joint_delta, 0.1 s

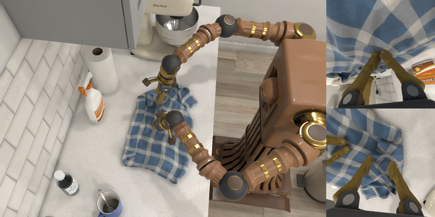R joints 101 0 79 55 97 76 43, 598 34 56, 21 8 -97, 21 -98 -4, 38. L joints 84 41 96 91 -98 -61 6, 590 145 17, 37 -36 -86, 70 71 1, 3. Torso joints 359. Camera 487 723 1118, 7 -51 -86, -99 -14 0

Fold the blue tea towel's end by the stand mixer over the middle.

R498496500492500500495500 L492496495492498504496504
